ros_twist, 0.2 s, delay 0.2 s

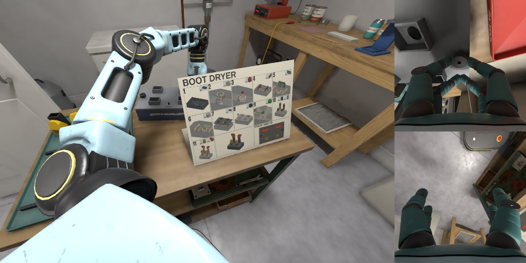R 382 -261 184, 0 0 -100, 0 100 0, 112, tips 19 -66 131, 19 66 131, -19 66 131, -19 -66 131. L 528 432 100, -21 -17 -96, 62 -78 1, 21, tips 18 17 130, 19 -20 130, -19 -4 128, -19 6 128. Base. Head 42 48. Camera 112 52 472, 49 45 -75, 67 -74 0

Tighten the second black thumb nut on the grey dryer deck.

right_twist: {linear: {x: 0.000, y: 0.000, z: 0.000}, angular: {x: 0.00, y: 0.00, z: 0.00}}
right_gripper: {position: 0.112}
right_thumb: {thumb_x: 0.000, thumb_y: 0.000, thumb_z: 0.000}
right_index: {index_x: 0.000, index_y: 0.000, index_z: 0.000}
right_middle: {middle_x: 0.000, middle_y: 0.000, middle_z: 0.000}
right_ring: {ring_x: 0.000, ring_y: 0.000, ring_z: 0.000}
left_twist: {linear: {x: -0.005, y: 0.009, z: -0.001}, angular: {x: 0.03, y: 0.01, z: -0.74}}
left_gripper: {position: 0.006}
left_thumb: {thumb_x: 0.000, thumb_y: 0.000, thumb_z: 0.000}
left_index: {index_x: 0.000, index_y: 0.000, index_z: 0.000}
left_middle: {middle_x: 0.000, middle_y: 0.000, middle_z: 0.000}
left_ring: {ring_x: 0.000, ring_y: 0.000, ring_z: 0.000}
cmd_vel: {linear: {x: 0.000, y: 0.000}, angular: {z: 0.00}}
head: {pan: 0.00, tilt: 0.00}
